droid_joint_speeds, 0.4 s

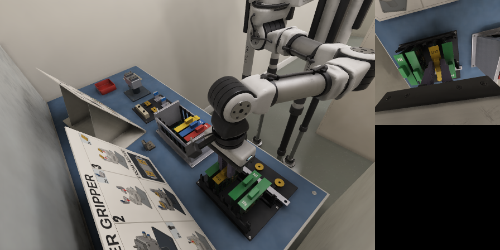R joints -72 91 81 91 -92 -99 162, 729 248 113, -1 0 -100, -2 -100 0, 16. Torso joints 634. Base. Camera 940 423 535, -39 -62 -68, -77 62 -12

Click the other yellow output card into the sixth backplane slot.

[-0.01, -0.01, -0.01, 0.00, 0.00, 0.01, 0.01, 1.00, 0.000, 0.000, 0.000, 0.000]
